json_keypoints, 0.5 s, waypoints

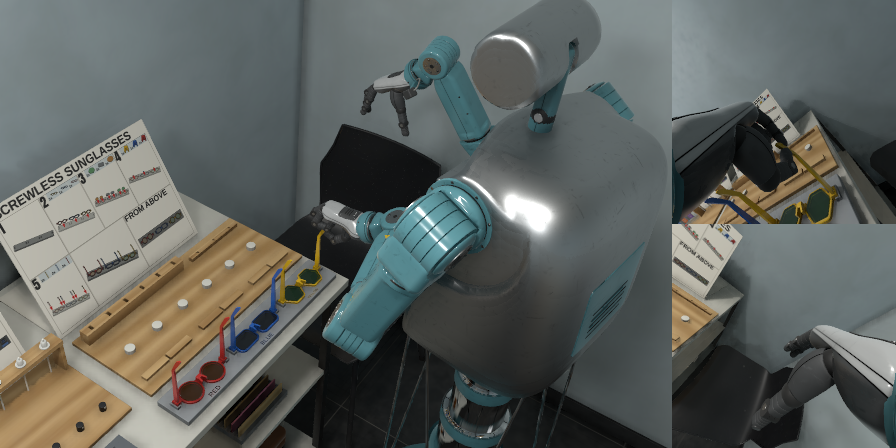R 485 -201 309, 0 0 -100, 100 0 0, 96, tips 15 -12 123, 21 106 124, 4 106 125. L 451 26 130, 50 11 -86, -83 -22 -51, 0, tips 17 -35 106, 19 -55 108, 7 -45 62. Base. Camera -411 990 1264, 49 -58 -65, -72 -69 7
{"right": {"points": [485.1, -201.2, 429.1, 427.2, -201.2, 309.1, 543.2, -201.2, 309.1], "thumb": [15.0, -11.9, 123.1], "index": [21.2, 105.6, 124.3], "middle": [4.0, 106.1, 125.3]}, "left": {"points": [391.7, 13.8, 233.6, 443.1, 24.3, 125.2, 459.7, 28.7, 135.3], "thumb": [17.4, -35.2, 105.6], "index": [18.7, -55.4, 107.6], "middle": [6.7, -44.7, 62.3]}, "base": [0.0, 0.0, 0.000]}

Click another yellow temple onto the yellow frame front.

{"right": {"points": [485.3, -201.1, 428.8, 427.3, -201.1, 308.8, 543.3, -201.0, 308.8]}, "left": {"points": [392.0, 13.8, 233.7, 435.7, 22.3, 120.6, 467.4, 30.6, 139.9], "thumb": [16.9, -23.4, 107.1], "index": [16.7, -69.2, 107.6], "middle": [6.7, -44.0, 68.8]}}
